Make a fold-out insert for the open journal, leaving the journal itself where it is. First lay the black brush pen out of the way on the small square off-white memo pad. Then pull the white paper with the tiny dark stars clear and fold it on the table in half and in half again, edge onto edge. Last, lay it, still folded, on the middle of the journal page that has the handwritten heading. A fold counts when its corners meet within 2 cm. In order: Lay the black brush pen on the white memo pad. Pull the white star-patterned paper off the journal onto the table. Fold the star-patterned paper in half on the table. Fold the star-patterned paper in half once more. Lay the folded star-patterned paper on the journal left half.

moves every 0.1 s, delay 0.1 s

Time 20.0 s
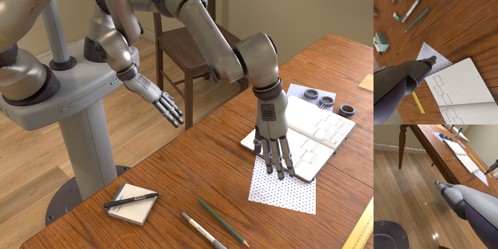C541 R466679472484599505595517473034t561614582i533659606m505670611r478662605 L562650420561565545513436576034t561386582i534340605m505330611r478340606

L500517500
L500520501500501499500
L500517500
L500511500
L499508500501500500500
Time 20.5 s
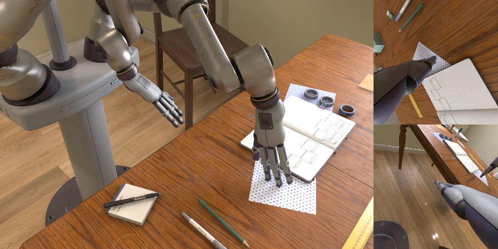C541 R466679472484599505595517474034t561614582i533659606m506670611r478662605 L562657420563565543514437576034t561386582i534341605m505330611r478340606

L499507501
Li500501500
Li500499498
L499505501
L500502501i500501500
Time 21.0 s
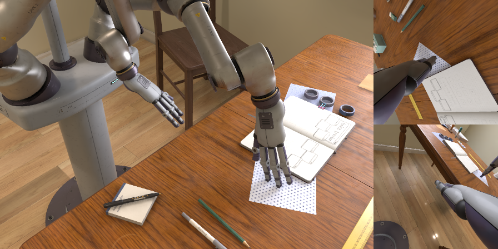C541 R466679472484599505595517473034t561614582i533659606m505670611r478662605 L562658419562567542514438577034t561386582i533341605m505330611r478340606

L499499500i500501501
L499498500i500500501
Li500499499
Li500501501
hold
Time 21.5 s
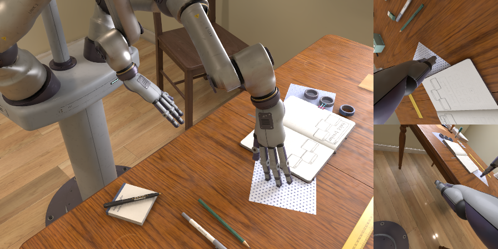C541 R466679472484599505595517473034t561614582i533659606m505670611r478662605 L562657420562565543514436576034t561386582i534341605m506330611r478340606

L500501500i500502502
L500504501i500501501
L500507501
Li500500501
hold
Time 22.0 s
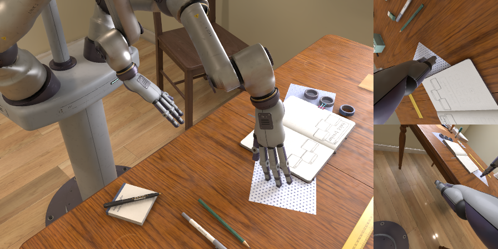C541 R466679472484599505595517474034t561614582i533659606m506670611r478662605 L562657419562566542514437576034t561386582i533342606m506330611r478340606

L500506501i500500501
hold
Li500501501
L500502501i500502502
L500500501
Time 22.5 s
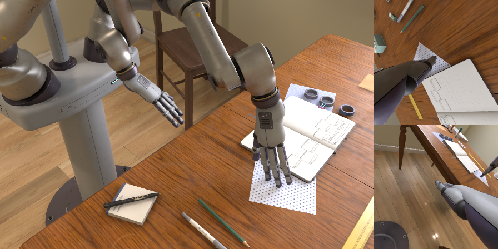C541 R466679472484599505595517473034t561614582i533659606m505670611r478662605 L562657419562566542515438577033t561386582i533342607m506330611r478340606

Li500499499
L500500501
Li500499498
L500501500
hold
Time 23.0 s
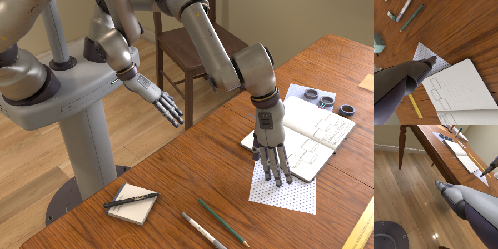C541 R466679472484599505595517474034t561614582i533659606m506670611r478662605 L562657420562565543514436576034t561386582i533341606m506330611r478340606

hold
L500503500i500501501
L500505500
hold
Li500501501
Li500501501
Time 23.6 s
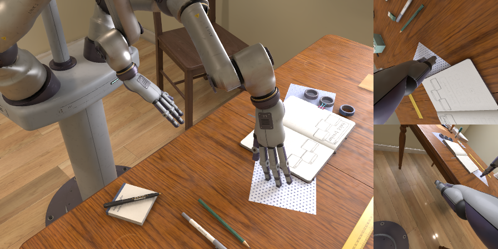C541 R466679472484599505595517474034t561614582i533659606m506670611r478662605 L562657420562566543514437576033t561386582i533342606m506330611r478340606

hold
L498504500i500500501
L489504498
L479504496502501499500
L470504494503502499500i500497496
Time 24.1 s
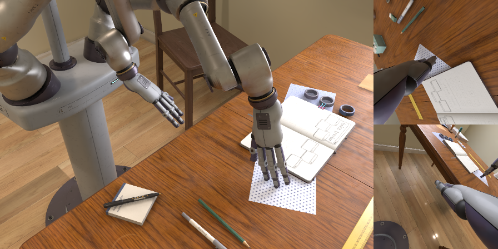C541 R466679472484599505595517474034t561614582i533659606m506670611r478662605 L559657419562566542514438577032t561386582i533344609m505330611r478340606

L466504494503502499500
L465505497i500496495
L465505502503503500500i500497497
L467504508503505500500
L470504514503506500500i500497497
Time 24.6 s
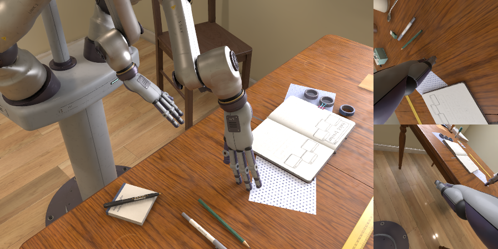C541 R466679472484599505595517473034t561614582i533659606m505670611r478662605 L542657416564565540516438576034t561386582i533341605m505330610r478340606

L475504520503507500500
L478504524503507500500i500498497
L479503526503507500500
L480503527503507500500
L481503528503507500500m500501501
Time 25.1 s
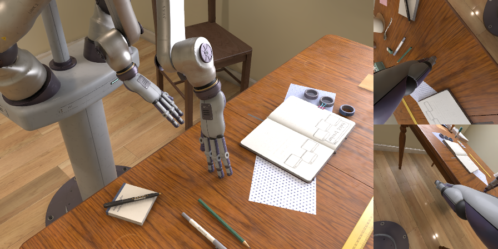C541 R466679472484599505595517474034t561614582i533659606m506670611r478662605 L528657428569565531526437574036t561386582i534338601m505329610r478340606

L483503529503507500500i500501501
L486503531502506499500i500502502
L490503532502505499500i500502503m500501502
L493503534503505500500i499504505
L497503536503504500500m500501501
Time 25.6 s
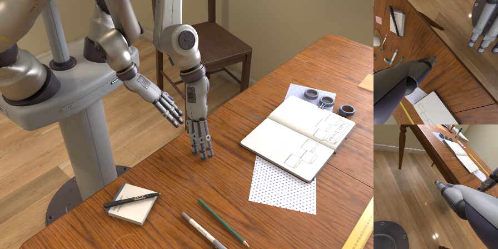C541 R466679472484599505595517474034t561614582i533659606m505670611r478662605 L521657443572565524533437571036t561386582i534338601m506330611r478340606

L501503537i499505507m500500499
L503503537503502499500i499504506m500500499
L504503537503503499500i499505507
L504503536503503499500i499503504
L504503532i499503504
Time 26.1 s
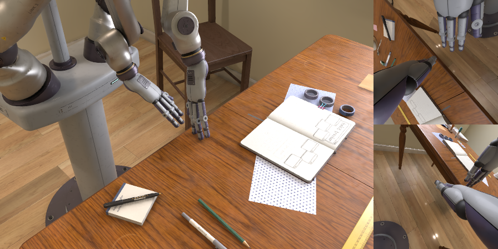C541 R466679472484599505595517474034t561614582i533659606m506670611r478662605 L522657460572566521536438569034t561386582i534341605m506330611r478340606

L503503525i499504504
L502503515503501498500
Li499503503
Li499504504
L500503502
L500501501i499505506
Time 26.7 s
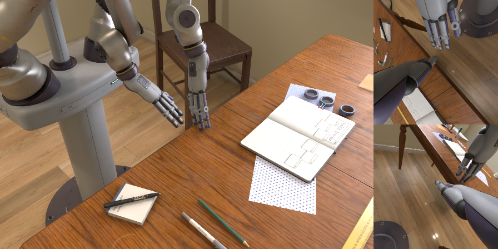C541 R466679472484599505595517473034t561614582i533659606m506670611r478662605 L523657468572566520537438569034t561386582i534341604m506330611r478340606

L502489496502501497500i499504504
L506477489501500495500i499504504
L512473479501498495500i500498498
L519478472502495498500i500498498
L525487467501492501500i500498498
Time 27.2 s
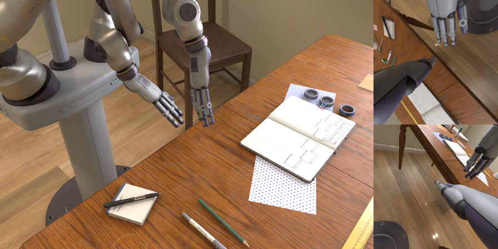C541 R466679472484599505595517473034t561614582i533659606m505670611r478662605 L527648462575562523533435568032t561386582i533344608m505330611r478340606

L528497467500490504500i500498498
L530502467498489507500
L530505469495489508500
L528507472493489509500
L526508475492490510500
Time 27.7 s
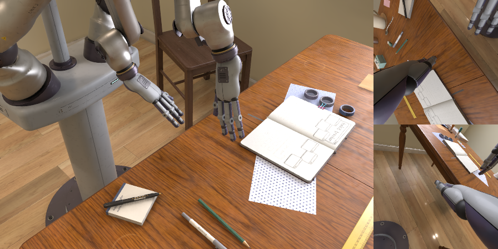C541 R466679472484599505595517473034t561614582i533659606m505670611r478662605 L542648445562571534526441577034t561386582i533342605m505330611r478340606

L525510477490491510500
L524511479489492510500
L523511479488493509500
L522512479487494509500
L521514481486495508500
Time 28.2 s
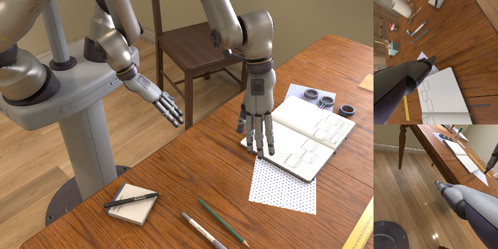C541 R466679472484599505595517473034t561614582i533659606m506670611r478662605 L554654434543586528523460589034t561386582i533342605m505330611r478340606

L520516481486495507500
L519519482487496506500
L517523483489497505500
L514527486493497503500
L510527490497498500500
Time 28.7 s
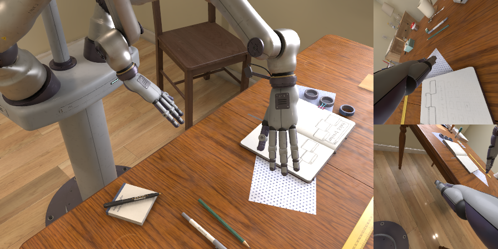C541 R466679472484599505595517473034t561614582i533659606m506670611r478662605 L564666422529595508518486597034t561386582i533342606m505330611r478340606

L506520495499499499500
L502512498
L501508500
L500508500
L499506501
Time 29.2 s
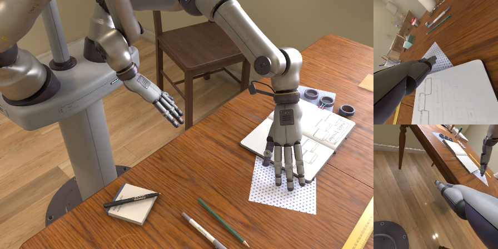C541 R466679472484599505595517474034t561614582i533659606m505670611r478662605 L567674420529595507517488598034t561386582i534341604m505330610r478340606

hold
Lm500500501
L499503500502500500500i500502503
hold
Li500503504
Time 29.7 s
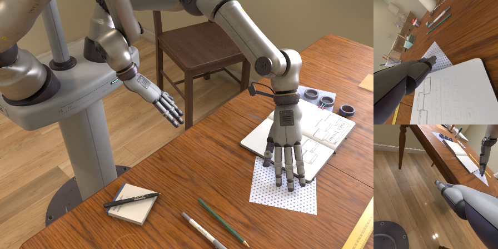C541 R466679472484599505595517473034t561614582i533659606m505670611r478662605 L567675420529596506516489598035t561386582i534340603m506329610r478340606

L497503500m500501501
L488503498502501500500
L477503495i500503504m500501501
L470504494503502499500
L467504494503503499500i500503504
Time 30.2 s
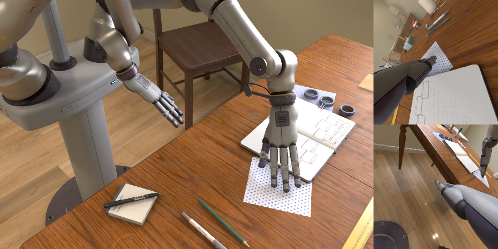C541 R466679472484599505595517473034t561614582i533659606m506670611r478662605 L561674418529596505516490598034t561386582i534340605m506330611r478340606

L464504497503503500500i499505505
L464505501503503500500i499505505
L467505507503505500500i499504504m500500499
L471505513503507500500m500500499
L475504518503508500500
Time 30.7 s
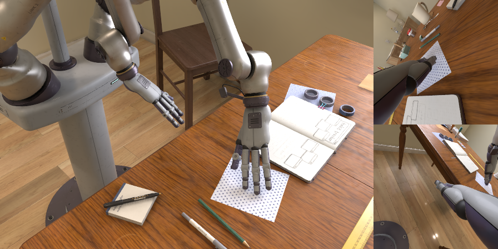C541 R466679472484599505595517473034t561614582i533659606m506670611r478662605 L545674417529596503521491597034t561386582i534341605m505330611r478340606

L478504521503508500500
L479504524503508499500m500500501
L480504525503508499500i499505505
L481503526504508500500i499505506
L483503527504508500500i499504505
